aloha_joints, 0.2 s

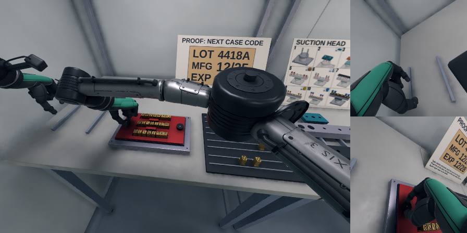R joints 106 -15 -94 64 61 -99 108, 534 156 40, 0 0 -100, 85 -53 0, 4, tips 8 32 123, 18 57 124, 7 45 63, -10 43 56, -22 42 51. L joints 84 79 -60 107 68 -73 37, 555 384 101, 0 0 -100, -99 -16 0, 26, tips 15 -18 124, 15 -75 125, 6 -43 74, -10 -40 66, -21 -39 60. Torso joints 180. Base. Camera 180 -4 373, 74 -4 -67, -5 -100 1
[1.473, 1.374, -1.054, 1.866, 1.190, -1.273, 0.651, 0.27, 0.015, -0.018, 0.124, 0.015, -0.075, 0.125, 0.006, -0.043, 0.074, -0.010, -0.040, 0.066, -0.021, -0.039, 0.060, 1.844, -0.261, -1.644, 1.115, 1.058, -1.736, 1.891, 0.04, 0.008, 0.032, 0.123, 0.018, 0.057, 0.124, 0.007, 0.045, 0.063, -0.010, 0.043, 0.056, -0.022, 0.042, 0.051, 0.180, 0.000, 0.000, 0.000]

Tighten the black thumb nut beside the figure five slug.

[1.473, 1.373, -1.054, 1.863, 1.190, -1.272, 0.650, 0.27, 0.015, -0.018, 0.124, 0.015, -0.074, 0.125, 0.006, -0.043, 0.075, -0.010, -0.040, 0.065, -0.021, -0.039, 0.060, 1.842, -0.262, -1.644, 1.111, 1.059, -1.734, 1.887, 0.06, 0.010, 0.030, 0.123, 0.017, 0.059, 0.124, 0.007, 0.045, 0.065, -0.009, 0.042, 0.058, -0.023, 0.041, 0.053, 0.180, 0.000, 0.000, 0.000]
